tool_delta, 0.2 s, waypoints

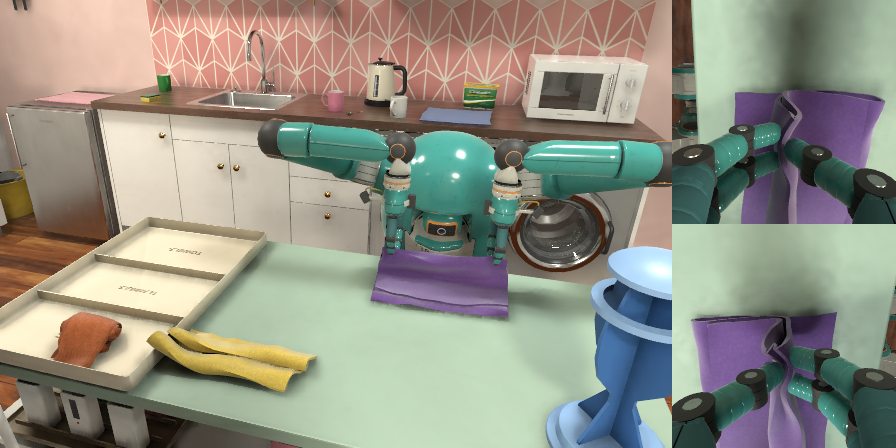R 136 523 1037, -3 100 -9, 21 9 97, 1, tips 0 -8 143, 12 11 146, -12 9 145. L 369 523 988, -2 100 -8, -22 -9 -97, 1, tips 0 8 143, 12 -10 145, -12 -9 145. Base. Camera 1408, 0 41 91, 100 -1 0

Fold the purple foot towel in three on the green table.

R500509516502500500499t500519489i500482492m500484492 L501490516498499500499t500482489i500517492m500515493 B500500500
